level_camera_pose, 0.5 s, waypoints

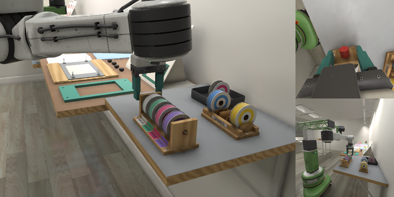R 3 310 821, 0 100 0, 92 0 40, 62. Camera 383, 0 37 93, 100 -1 0
R501577455500600500592500540062

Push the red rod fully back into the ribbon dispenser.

R506554446500600500592500540062
